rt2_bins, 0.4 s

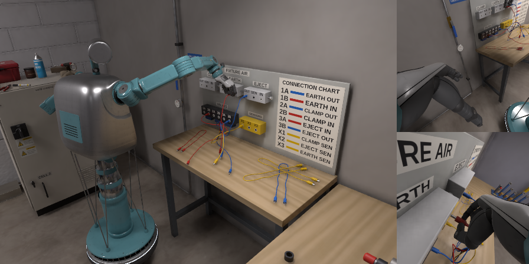R 546 -541 309, 27 -1 -96, -29 -95 -7, 2, tips 18 34 106, 18 57 108, 6 45 62. L 307 350 230, -17 -38 -91, -91 42 0, 96, tips 15 12 123, 21 -106 124, 4 -106 125. Base. Camera -813 -1308 790, 73 55 -41, 58 -81 -6

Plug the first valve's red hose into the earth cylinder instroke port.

0 133 127 129 121 109 127 255 128 128 128 128 128 128 128 128 128 128 128 128 128 128 128 0 128 128 128 128 128 128 128 128 128 128 128 128
